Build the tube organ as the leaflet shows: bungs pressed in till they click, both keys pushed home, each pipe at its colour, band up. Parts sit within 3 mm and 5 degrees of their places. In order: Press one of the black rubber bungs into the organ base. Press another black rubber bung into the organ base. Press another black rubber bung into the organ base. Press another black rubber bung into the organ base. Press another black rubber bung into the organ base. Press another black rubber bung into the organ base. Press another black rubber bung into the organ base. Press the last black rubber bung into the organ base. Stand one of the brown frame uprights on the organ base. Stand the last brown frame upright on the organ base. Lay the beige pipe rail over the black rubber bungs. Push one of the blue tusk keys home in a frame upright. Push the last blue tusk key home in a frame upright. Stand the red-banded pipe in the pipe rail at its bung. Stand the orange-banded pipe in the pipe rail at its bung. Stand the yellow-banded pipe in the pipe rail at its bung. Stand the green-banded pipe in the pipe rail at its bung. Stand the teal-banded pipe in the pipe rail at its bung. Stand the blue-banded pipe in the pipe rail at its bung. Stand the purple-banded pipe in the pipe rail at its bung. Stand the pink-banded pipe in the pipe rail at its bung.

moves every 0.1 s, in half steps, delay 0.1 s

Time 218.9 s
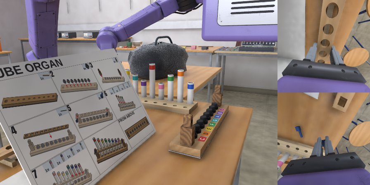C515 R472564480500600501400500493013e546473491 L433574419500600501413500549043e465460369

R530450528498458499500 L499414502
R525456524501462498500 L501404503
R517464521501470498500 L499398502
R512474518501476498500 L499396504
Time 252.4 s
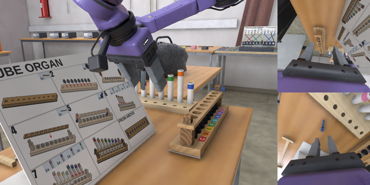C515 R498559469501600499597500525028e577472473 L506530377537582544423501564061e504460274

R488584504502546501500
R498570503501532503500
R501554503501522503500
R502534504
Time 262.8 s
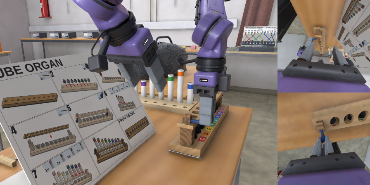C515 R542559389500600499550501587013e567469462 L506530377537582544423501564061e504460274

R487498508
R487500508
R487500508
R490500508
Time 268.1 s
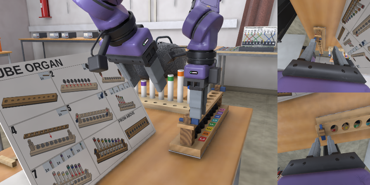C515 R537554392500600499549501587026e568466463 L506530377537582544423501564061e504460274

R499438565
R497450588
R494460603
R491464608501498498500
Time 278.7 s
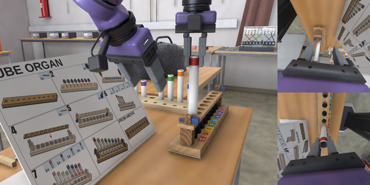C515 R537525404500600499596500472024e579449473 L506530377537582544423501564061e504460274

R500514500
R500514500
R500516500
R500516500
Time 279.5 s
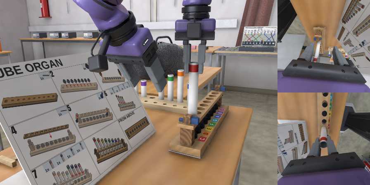C515 R537530404500600499596500472024e578451473 L506530377537582544423501564061e504460274

R501514498
R500514500
R500514500
R499514502
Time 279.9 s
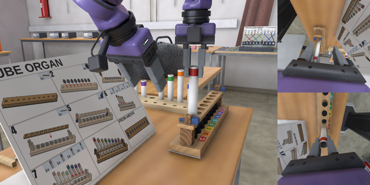C515 R537532404500600499596500472024e578452473 L506530377537582544423501564061e504460274

R499512502
R499510502
R500510500
R500510500
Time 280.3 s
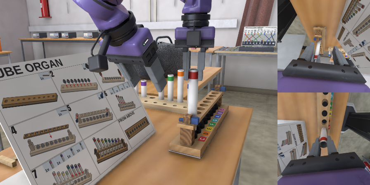C515 R537534404500600499596500472024e578453473 L506530377537582544423501564061e504460274

R500510500
R500510500
R500498500
hold
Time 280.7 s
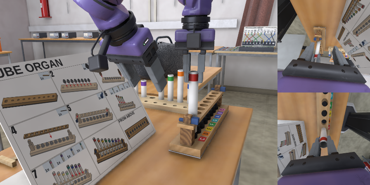C515 R537536404500600499596500472024e577454473 L506530377537582544423501564061e504460274

hold
hold
R499498502
hold
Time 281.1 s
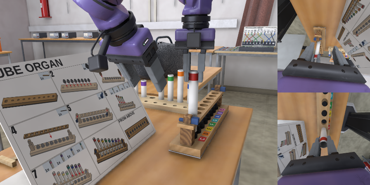C515 R537535404500600499596500472024e577454473 L506530377537582544423501564061e504460274

hold
hold
R500500500501502503500
hold
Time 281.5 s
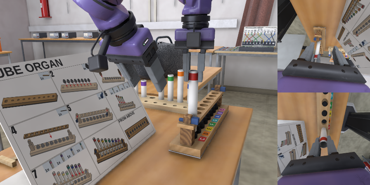C515 R537535404500600499596500472024e577454473 L506530377537582544423501564061e504460274

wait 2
R500500500
R501500498
hold
R501502498
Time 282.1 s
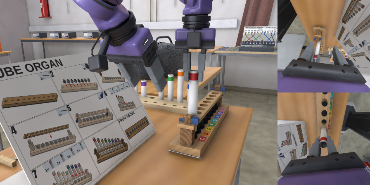C515 R537535404499600499596500471024e577454473 L506530377537582544423501564061e504460274

hold
R500504500
R502506501
R502508501
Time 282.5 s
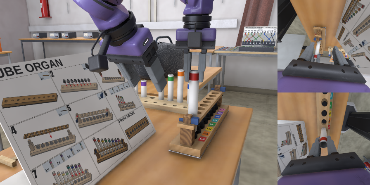C515 R537535404499600499596501471024e577454473 L506530377537582544423501564061e504460274

hold
R499506502
R499504502
R499506502
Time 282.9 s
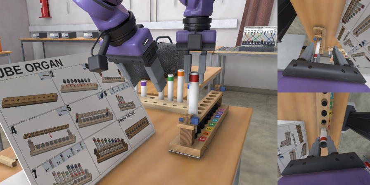C515 R537536404499600499596500471024e577455473 L506530377537582544423501564061e504460274

R499506502
R500506500
R500508500
R500508500
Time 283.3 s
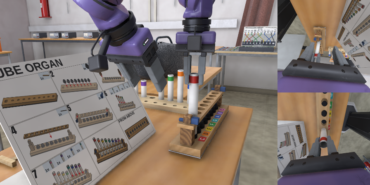C515 R537537404499600498596500471024e577455473 L506530377537582544423501564061e504460274

R500508500
R500506500
R500508500
R500510500
R499500502
R500500500
hold
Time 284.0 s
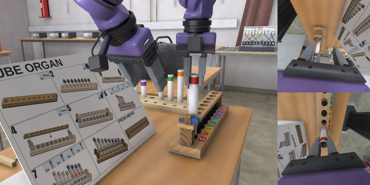C515 R537537404499600499596501471024e577455473 L506530377537582544423500564061e504460274

hold
R500500500
hold
hold
hold
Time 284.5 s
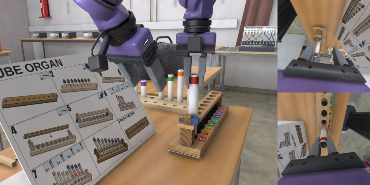C515 R537537404499600499596501471024e577455473 L506530377537582544423501564061e504460274

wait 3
R500500500500500500515
R500500500500500500510
hold
hold
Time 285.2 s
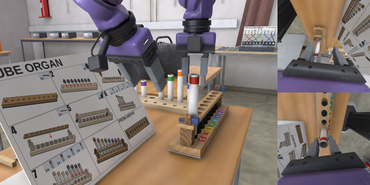C515 R537538404499600499596500471034e577455473 L506530377537582544423501564061e504460274

hold
R501490498
R501478498
R501458498
R501444503
R497436518
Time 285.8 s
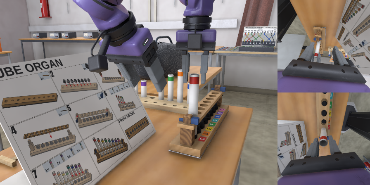C515 R537534404499600499596501471034e578453473 L506530377537582544423501564061e504460274

R495440538
R493460566
R492484589
R491502605
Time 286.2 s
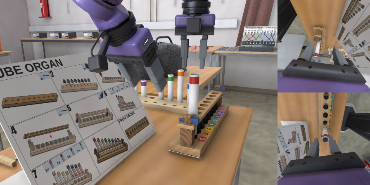C515 R537526408499600499596501471034e582449476 L506530377537582544423501564061e504460274

R489512614501500498505
R491514615
R491516615
R495514616
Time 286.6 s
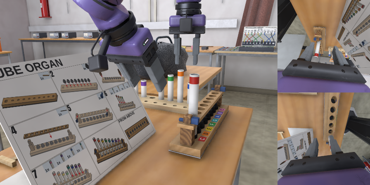C515 R535527424499600499596500471039e591449483 L506530377537582544423501564061e504460274

R499516618
R503514619
R507516617
R511518614
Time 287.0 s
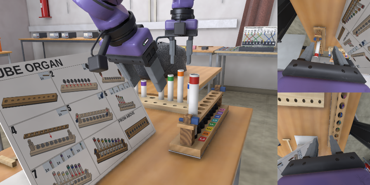C515 R534529442500600499596500471039e601450488 L506530377537582544423501564061e504460274

R515520612
R518522612
R519520610500500500504
R522518610
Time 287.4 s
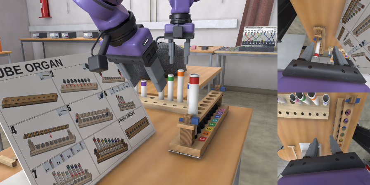C515 R536532462500600499596500471041e612452492 L506530377537582544423501564061e504460274

R523516611
R524516609503500499500
R525514605
R520516591
